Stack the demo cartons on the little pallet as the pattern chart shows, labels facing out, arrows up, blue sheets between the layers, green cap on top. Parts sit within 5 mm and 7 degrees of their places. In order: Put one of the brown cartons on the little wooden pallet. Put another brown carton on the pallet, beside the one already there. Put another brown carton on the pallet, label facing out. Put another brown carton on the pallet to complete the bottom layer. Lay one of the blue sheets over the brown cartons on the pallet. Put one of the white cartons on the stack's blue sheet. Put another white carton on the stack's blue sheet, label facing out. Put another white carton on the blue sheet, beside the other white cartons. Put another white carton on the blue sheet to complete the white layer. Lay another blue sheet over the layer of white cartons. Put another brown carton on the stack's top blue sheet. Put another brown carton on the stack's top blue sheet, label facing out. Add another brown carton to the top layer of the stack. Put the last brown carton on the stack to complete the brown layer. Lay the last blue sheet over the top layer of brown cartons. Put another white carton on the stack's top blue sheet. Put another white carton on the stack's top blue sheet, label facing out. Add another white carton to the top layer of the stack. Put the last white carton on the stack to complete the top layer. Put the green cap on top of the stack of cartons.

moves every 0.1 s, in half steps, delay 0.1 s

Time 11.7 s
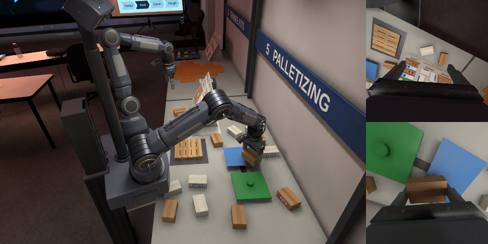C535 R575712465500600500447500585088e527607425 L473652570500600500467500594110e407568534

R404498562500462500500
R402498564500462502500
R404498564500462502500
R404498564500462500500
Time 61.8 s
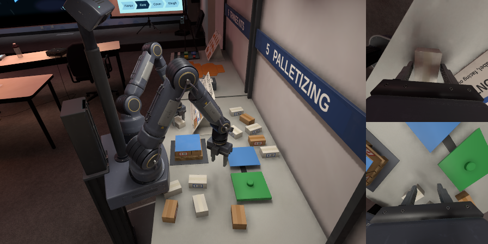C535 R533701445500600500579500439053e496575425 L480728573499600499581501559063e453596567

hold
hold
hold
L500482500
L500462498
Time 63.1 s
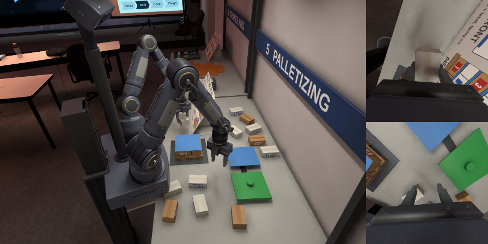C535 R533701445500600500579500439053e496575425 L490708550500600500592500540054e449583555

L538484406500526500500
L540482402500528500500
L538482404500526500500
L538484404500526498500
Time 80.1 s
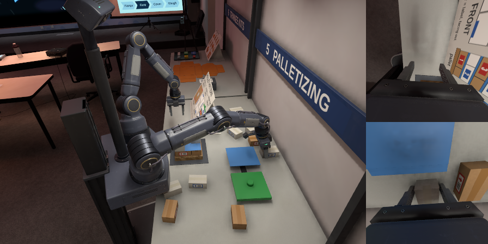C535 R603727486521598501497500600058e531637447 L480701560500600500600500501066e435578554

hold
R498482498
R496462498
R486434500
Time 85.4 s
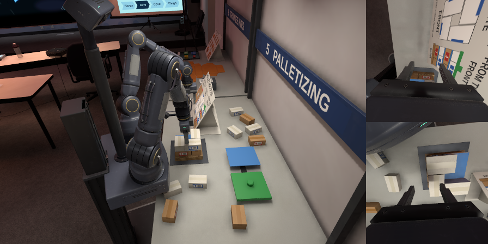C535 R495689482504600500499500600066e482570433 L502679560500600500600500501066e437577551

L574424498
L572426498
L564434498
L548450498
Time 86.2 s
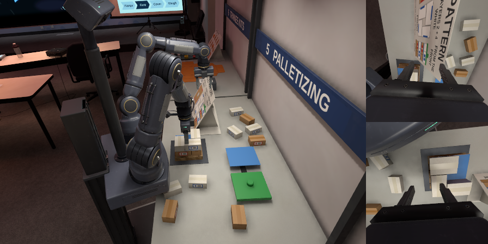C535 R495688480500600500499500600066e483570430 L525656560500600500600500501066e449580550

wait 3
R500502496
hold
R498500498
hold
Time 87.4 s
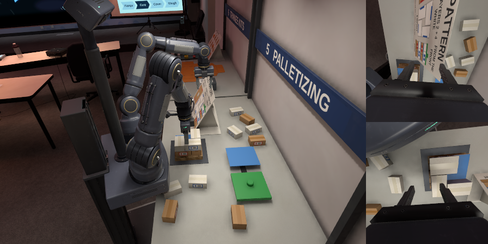C535 R495688480500600501500499600066e483570431 L526656560500600500600500500066e449580551

B503533477
B505541471
B506549465
B507555461
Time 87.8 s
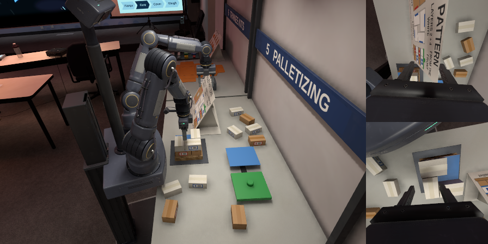C535 R493688490500600500507500600066e478570440 L530656567500600500600500493066e452580562

B508562456
B508564455
B509569451
B509570451
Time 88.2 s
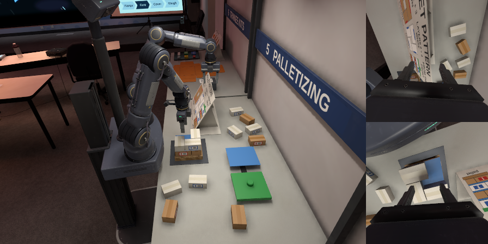C535 R492689506500600500520500598066e471570458 L538656578500600500598500480066e460580582

B509571450
B509569451
B508566453
B508563456
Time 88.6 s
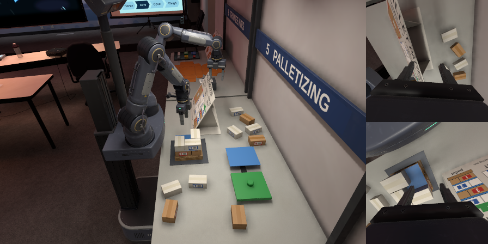C535 R493688525500600500534500594066e465570480 L549656590500600500594500466066e473580604

B507556461
B506551464
B505543469
B504534476
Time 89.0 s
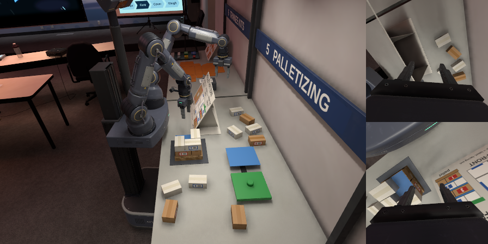C535 R496689540500600500544500590066e463570499 L559656598500600500590500456066e485580622

B503526482
B501516489
hold
hold
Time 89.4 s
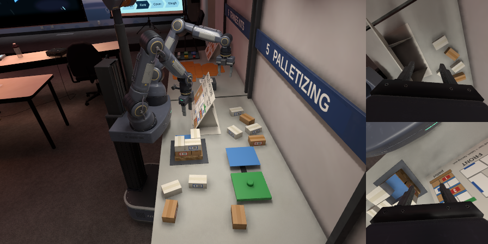C535 R497689546500600500549500587066e462570508 L563656600500600500587500451066e492580629

hold
hold
hold
hold
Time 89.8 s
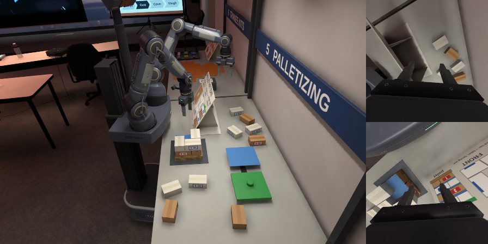C535 R497689545500600500549500587066e462570508 L563656600500600500587500451066e492580629

hold
hold
E511500
E536500
E568500
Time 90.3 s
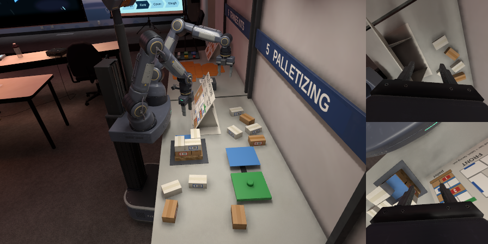C535 R497689545500600500549500587066e462570508 L563656600500600500587500451066e492580629

E593500
E599500
E583500
E552500
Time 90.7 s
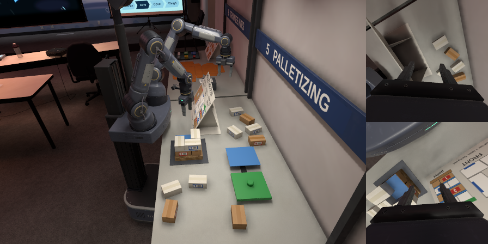C535 R497689545500600500549500587066e462570508 L563656600500600500587500451066e492580629

hold
hold
hold
hold
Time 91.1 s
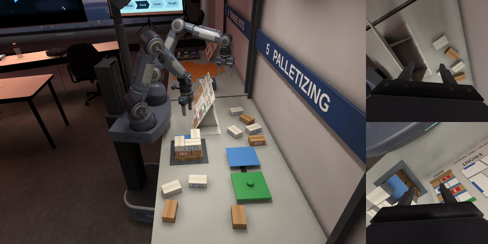C535 R497689545500600500549500587066e462570508 L563656600500600500587500451066e492580629

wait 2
R500498482
R502498460
R508498428
R510496404 L498500498500500500516
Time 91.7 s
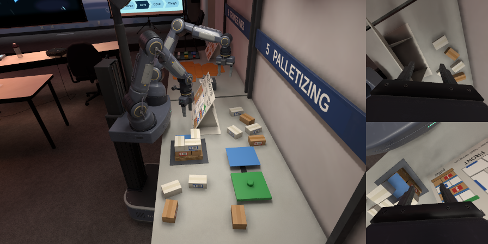C535 R498688542500600500549500587066e462570506 L563656600500600500587500451066e492580629

R512496390 L502512498500506500500
R512496388 L506528496500514500500
R512496390 L510550496500524500500
R512496388 L516570496500532500500
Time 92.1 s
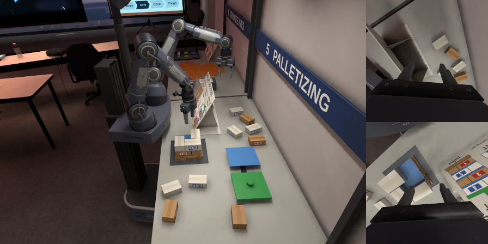C535 R501688520500600501548499587066e457569493 L564659600500600500585500447071e494581629

R514496390 L518580494500534500500
R514496390 L520582494500536498500
R512496388 L520582492500538498500
R512496390 L520582492500538500500
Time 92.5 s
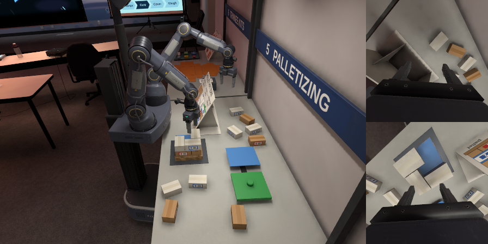C535 R504687497500600501548499587066e453570484 L568675599500600500570500428082e502588629

R514496388 L520584494500538500500
R514496388 L522584494500538498500
R512496388 L522584494500538498500
R512496392 L520580494500536500500
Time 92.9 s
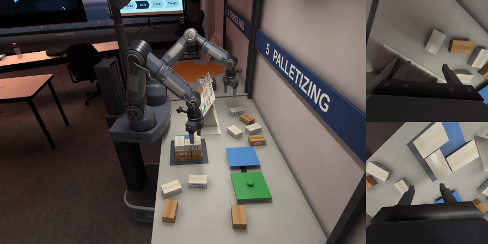C535 R507687473500600501549499587066e452572478 L573693597500600500547500412082e511598629

R512496396 L518578496500536500500
R510496404 L518570496500532498500
R508498430 L512552498500524498500
R504498456 L506530498498514500500
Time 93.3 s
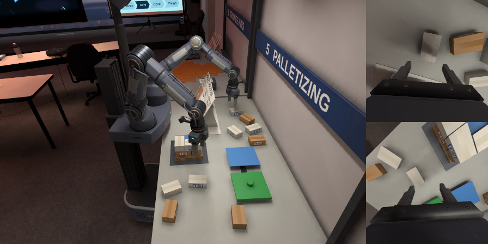C535 R510686451500600501549499587066e455575472 L577710596500600500522500402082e519610628

R500498480 L502512500500506500500
L498504500
L498500500500500498500
hold
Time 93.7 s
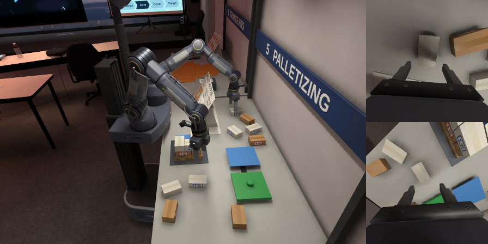C535 R511686445500600500548499587066e456577470 L578715596500600500516500401082e521613627

R500498502
hold
hold
R498498502
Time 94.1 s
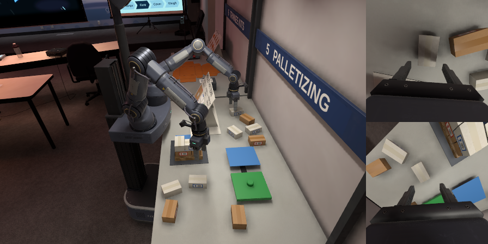C535 R511686445500600500549500587066e456577470 L578715596500600500516500401082e520613628

R498498504
hold
hold
hold
L498516500
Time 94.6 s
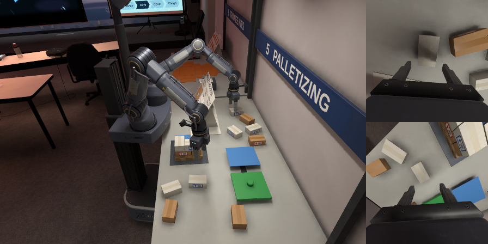C535 R511686445500600500549500587066e456577470 L578715596500600500516500401082e520613628

L500536502
L500548504
L500548504
L500538502500500500500
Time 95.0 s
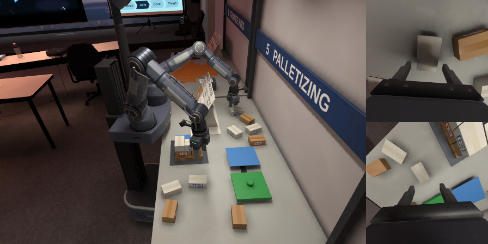C535 R511686445500600500549500587066e456577470 L579722596500600500516500401082e522617627

L498526502500500500462
L498512500
L500504500
hold
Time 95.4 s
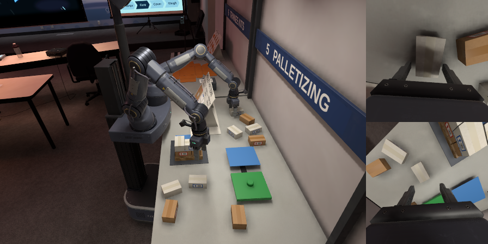C535 R511686445500600500549500587066e456577470 L579727596500600500516500401078e524621627

hold
hold
hold
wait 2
L498480502
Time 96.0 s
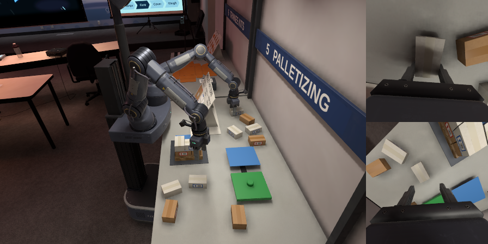C535 R511686445500600500549500587066e456577470 L579728596500600500516500401054e524621626

L498458498500498500500
L498428484500492500500
L494412468500484500500
L494422450500472500500
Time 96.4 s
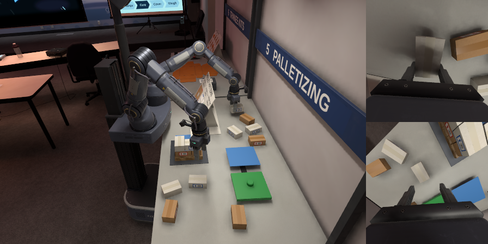C535 R511686445500600500549500587066e456577470 L579717594500600500520500402054e522616626

L494442436500464500500
L494458428500462500500
L494464426500462500500
L494468428500462500500
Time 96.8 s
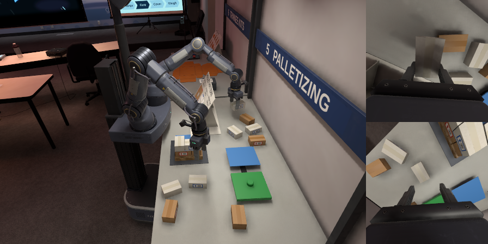C535 R511686445500600500549500587066e456577470 L578705580500600500544500410054e520608619

L494470428500460500500
L494470428500462500500
L494470426500462500500
L494468428500460500500
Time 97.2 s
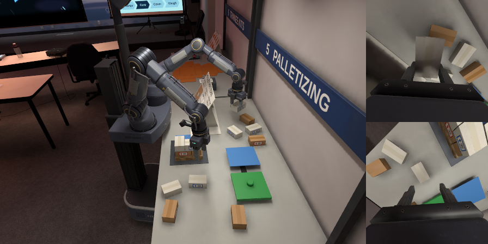C535 R511686445500600500549500587066e456577470 L577699565500600500567500426054e520607608

L494468430500460500500
L494468428500462498500
L494468426500462498500
L492470430500462500500
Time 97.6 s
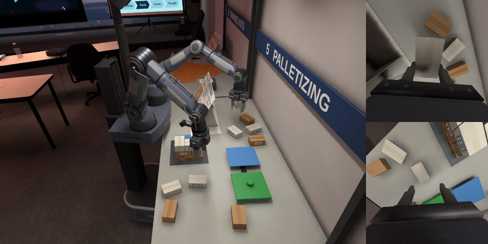C535 R511686445500600500549500587066e456577470 L576693549500600500586500448054e519606596

L490472434498462500500
L486476440500460500500
L482476444500460500500
L476480448500462500500
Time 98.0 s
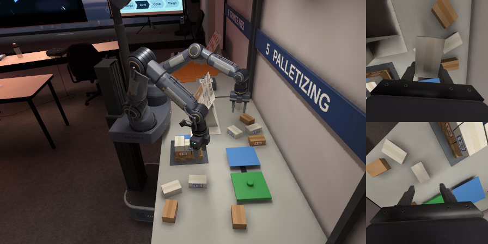C535 R511686445500600500549500587066e456577470 L574688535500600500597500475054e517607585

L472482452500462498500
L466486458500462500500
L462490462498462500500
L460494468500462500500
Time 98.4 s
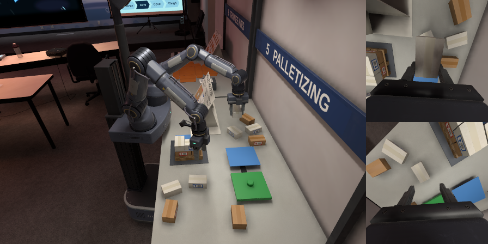C535 R511686445500600500549500587066e456577470 L568685525500600500600500503054e514606578

L456494472500462500500
L450496474500462500500
L448498480500460500500
L442502486500460500500
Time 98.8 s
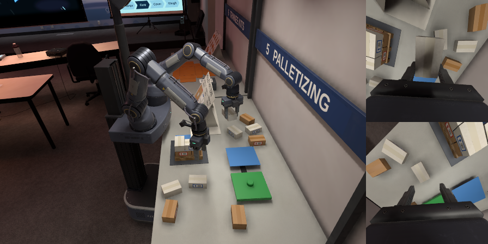C535 R511686445500600500549500587066e456577470 L559684518500600500595500532054e509602574

L438504490500462500500
L432508492500462500500
L430510496500460500500
L428512500500460500500
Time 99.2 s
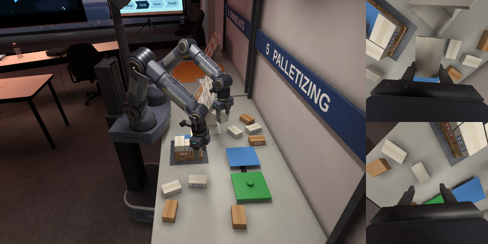C535 R511686445500600500549500587066e456577470 L546686515500600500582500557054e503595572

L426514502500462502500
L426514502500462502500
L424514502500460500500
L424512502500460500500
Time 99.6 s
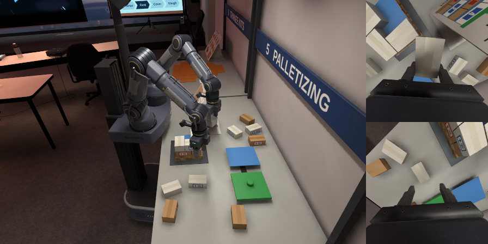C535 R511686445500600500549500587066e456577470 L531689515500600500562500578054e495589571

L424512502500462500500
L426514502500462500500
L426514502500462500500
L428514502500462500500
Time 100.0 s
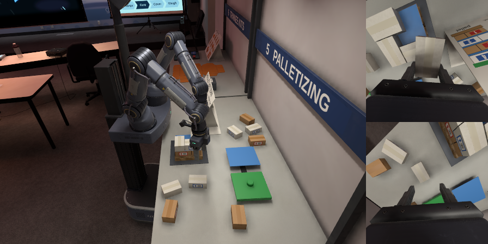C535 R511686445500600500549500587066e456577470 L515693515500600500537500593054e486584568

L426514500500462500500
L428512502500462500500
L432512502500466502500
L450508502500474502500
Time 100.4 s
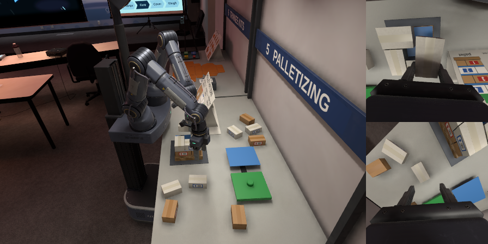C535 R511686445500600500549500587066e456577470 L500696515500600500510500599054e476581564

L470504502500484500500
L484502502
hold
hold
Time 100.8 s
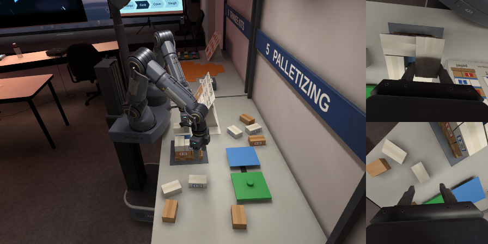C535 R511686445500600500549500587066e456577470 L494697515500600501500499600054e471580562

hold
hold
L498498504498498500500
hold
L500498504500500500500
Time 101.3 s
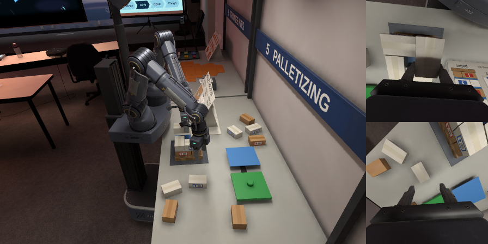C535 R511686445500600500549500587066e456577470 L494697515500600500499500600054e472580563

hold
hold
hold
L496512502
L496528502
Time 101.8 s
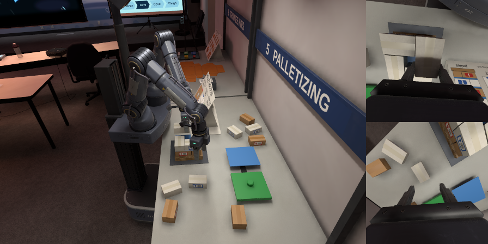C535 R511686445500600500549500587066e456577470 L494697515500600500500500600054e472580563

L498542502
L498544502
L500534500498500500500
L502522498
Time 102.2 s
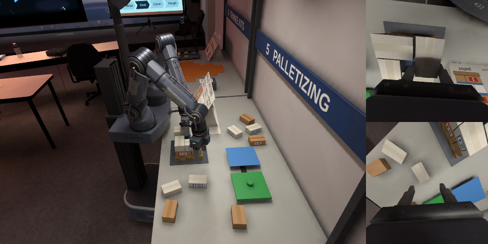C535 R511686445500600500549500587066e456577470 L494705515500600500500500600054e473584558

L504516498
L502512498500500500514
L500506500500500500512
hold
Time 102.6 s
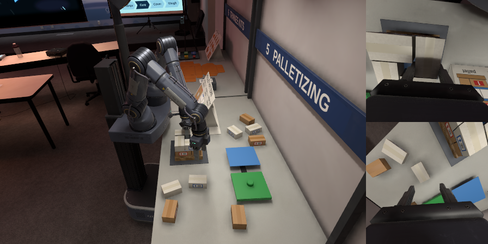C535 R511686445500600500549500587066e456577470 L495709514500600500500500600054e475587556

hold
hold
hold
hold
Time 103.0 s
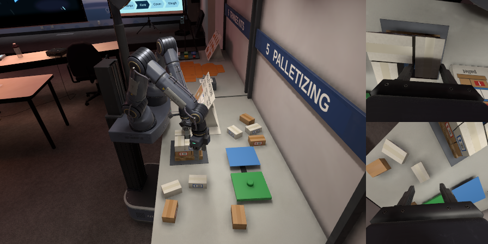C535 R511686445500600500549500587066e456577470 L495710514500600500500500600066e475587556

hold
R504502508504502496529 L498480502
R510508514508504492500 L500458500
R520516524514508484500 L510434500500502500500
R528520530520512476500 L528422500500506500500
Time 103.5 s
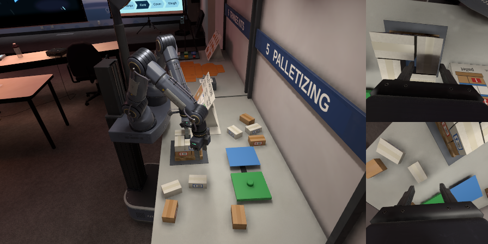C535 R512687447504600504550494586072e456577470 L495704514500600500500500600066e474585558

R532522534524514474500 L558426498500514500500
R532522534524514474500 L584442494500522500500
R532524534524512474500 L600458492500526500500
R532522534526512474500 L604464492500528500500
